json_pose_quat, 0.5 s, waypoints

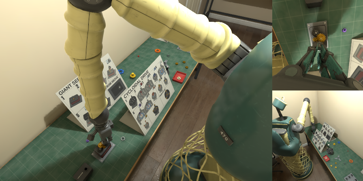R 578 -264 91, 0 -1 -100, 27 -96 1, 11. Base. Camera 536 140 880, -19 -64 -74, -96 30 -1
{"arm": {"position": [0.578, -0.264, 0.091], "rotation": [0.003, 0.991, 0.134, 0.001], "gripper": 0.011}, "base": [0.000, 0.000, 0.000]}

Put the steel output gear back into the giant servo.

{"arm": {"position": [0.579, -0.264, 0.087], "rotation": [0.002, 0.991, 0.135, -0.001], "gripper": 0.000}}
